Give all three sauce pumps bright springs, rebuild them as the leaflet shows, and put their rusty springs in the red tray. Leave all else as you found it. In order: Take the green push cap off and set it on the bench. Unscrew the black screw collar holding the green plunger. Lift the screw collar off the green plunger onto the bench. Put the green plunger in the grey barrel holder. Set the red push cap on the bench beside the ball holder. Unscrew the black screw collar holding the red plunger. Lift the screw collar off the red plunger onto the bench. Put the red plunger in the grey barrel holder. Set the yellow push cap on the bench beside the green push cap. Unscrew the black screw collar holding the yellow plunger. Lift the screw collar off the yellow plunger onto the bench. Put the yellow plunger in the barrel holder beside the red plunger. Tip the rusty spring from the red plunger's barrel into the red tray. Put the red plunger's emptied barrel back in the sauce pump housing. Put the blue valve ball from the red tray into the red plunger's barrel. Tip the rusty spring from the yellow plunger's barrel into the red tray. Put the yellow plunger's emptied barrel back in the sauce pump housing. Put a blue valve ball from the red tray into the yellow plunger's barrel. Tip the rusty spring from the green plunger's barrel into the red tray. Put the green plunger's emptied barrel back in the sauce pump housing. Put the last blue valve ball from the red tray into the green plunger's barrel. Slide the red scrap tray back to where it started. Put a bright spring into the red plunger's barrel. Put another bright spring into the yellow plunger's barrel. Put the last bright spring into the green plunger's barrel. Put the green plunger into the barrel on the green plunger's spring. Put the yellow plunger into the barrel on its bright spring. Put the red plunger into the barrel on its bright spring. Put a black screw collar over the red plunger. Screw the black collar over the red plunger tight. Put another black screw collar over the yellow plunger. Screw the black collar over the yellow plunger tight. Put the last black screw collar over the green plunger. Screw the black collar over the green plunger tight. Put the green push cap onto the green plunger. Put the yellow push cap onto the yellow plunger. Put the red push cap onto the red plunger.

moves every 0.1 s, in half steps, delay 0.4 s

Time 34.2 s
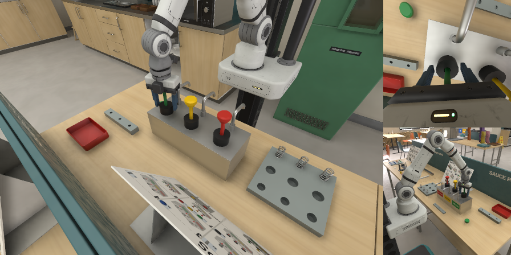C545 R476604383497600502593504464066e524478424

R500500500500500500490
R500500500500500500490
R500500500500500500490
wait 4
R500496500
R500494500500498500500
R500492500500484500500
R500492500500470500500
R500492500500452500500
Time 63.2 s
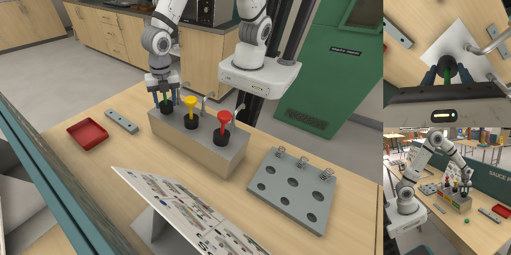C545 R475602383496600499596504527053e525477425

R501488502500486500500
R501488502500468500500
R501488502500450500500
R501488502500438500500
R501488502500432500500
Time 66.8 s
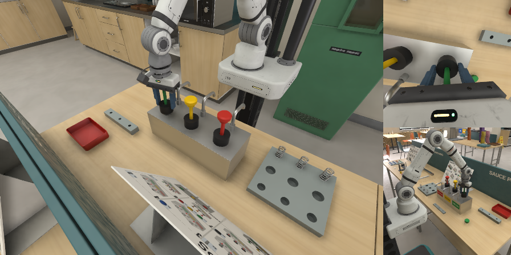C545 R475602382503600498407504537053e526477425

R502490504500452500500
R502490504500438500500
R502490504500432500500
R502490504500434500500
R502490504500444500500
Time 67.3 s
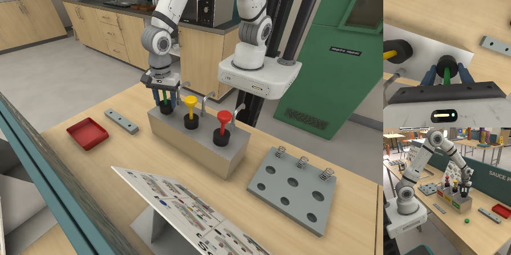C545 R475602382504600498403504526053e526477425

R500490504500460500500
R499492503500480500500
hold
hold
R499490503500486500500
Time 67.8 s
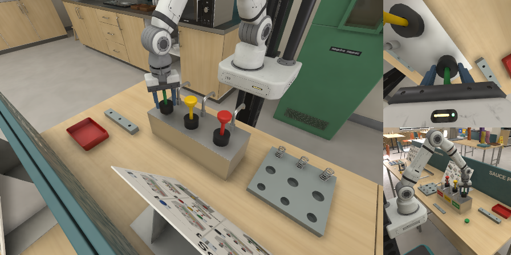C545 R475602382504600501405504469053e526477425

R501490502500468500500
R499490503500450500500
R499490503500438500500
R499492503500432500500
R499492503500434500500
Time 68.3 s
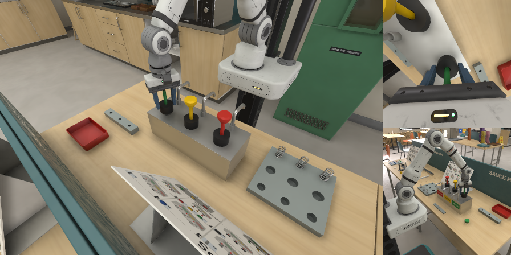C545 R475602382504600501412504453053e526477425

R499492503500446500500
R499492503500460500500
R499492503501478502500
hold
hold
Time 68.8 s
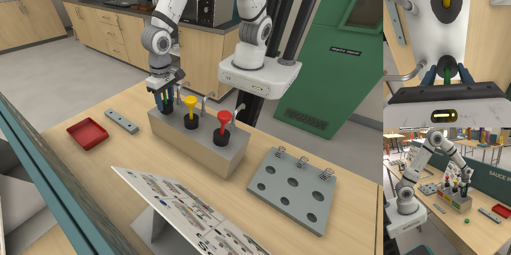C545 R476602382502600503451504413053e525477425

R499492503500486500500
R499492503500470500500
R499492503500452500500
R499490503500438500500
R499490503500432500500
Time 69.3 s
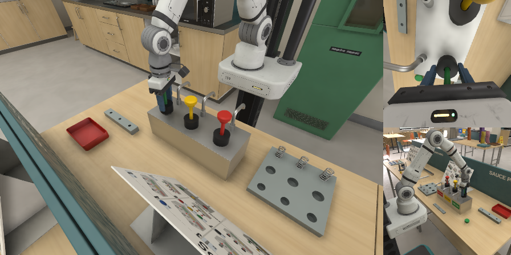C545 R476602382502600503464504407053e526477425

R501498502500434500500
R502502499500446500500
R502502499500460500500
R501500502500478500500
hold
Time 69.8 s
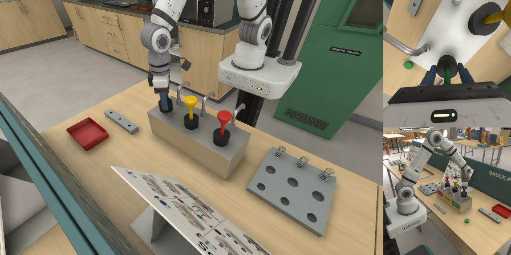C545 R476601382500600504517504401053e526477426

hold
hold
R501488502500504500500
R501476502500506500500
R502470499500506500500
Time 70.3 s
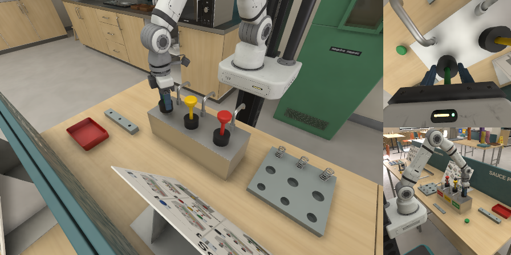C545 R476601383499600503540504409053e526477426

R502472499500506500500
R500472500500508500500
R500468500500510500500
R500458500500514500500
R500448500500520500500
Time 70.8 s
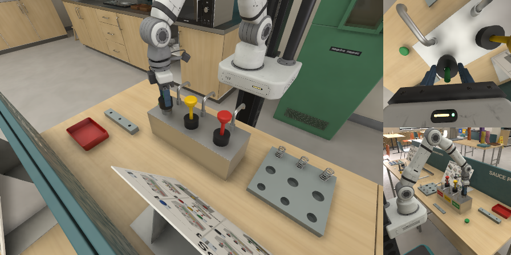C545 R476596383499600503536504407053e528475428

R500440500502524499500
R500438500502526499500
R498438501500526500500
R494442505500526500500
R486452516500528500500
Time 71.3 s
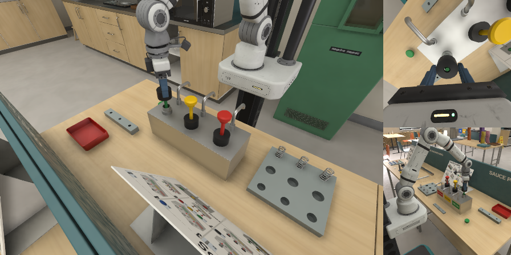C545 R476585383499600504523504403053e532472431

R478464527500530500500
R464480540500530500500
R452492553500532500500
R446498558500532500500
R446500558502532499500
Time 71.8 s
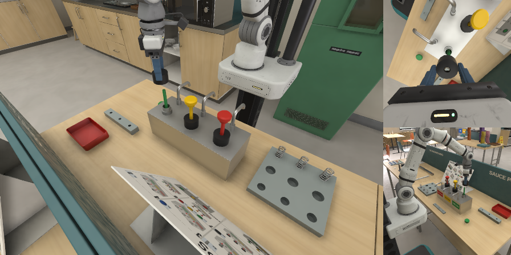C545 R473570385500600504495504400053e537467437

R452502557502532499500
R455508553501532502500
R458516550501532502500
R462528545500532500500
R467540537500532500500
